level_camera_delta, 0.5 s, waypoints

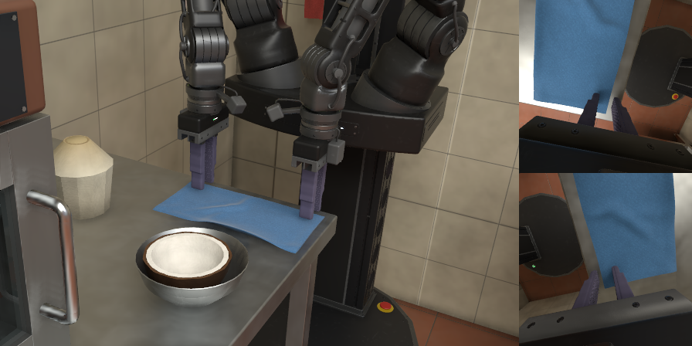R -81 515 1077, 0 100 -1, -44 -1 -90, 27. L 122 514 979, 0 100 0, 44 0 90, 26. Camera 532, 2 42 91, 100 -6 0

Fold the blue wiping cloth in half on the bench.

R500503500500500500473 L500504500500500500474
